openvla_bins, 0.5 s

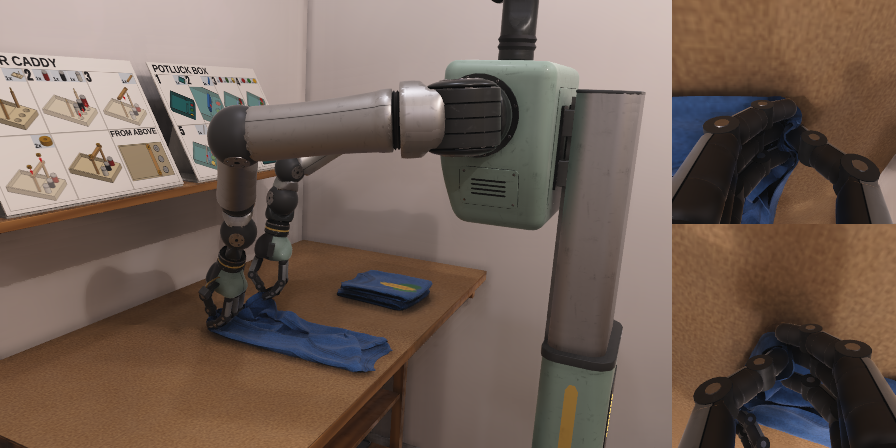R -173 167 1515, -19 97 15, 98 19 -2, 0, tips 0 -5 143, 23 3 144, 0 12 147, -23 3 144. L -270 212 1392, -28 84 46, -83 -45 31, 0, tips 0 10 144, 23 0 145, 0 -8 148, -23 0 145. Base. Camera 1363, 4 -97 -22

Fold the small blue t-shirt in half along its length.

130 130 145 130 128 134 1 128 128 128 128 128 128 128 128 128 128 128 128 128 128 128 128 128 128 0 128 128 128 128 128 128 128 128 128 128 128 128 128 128 128
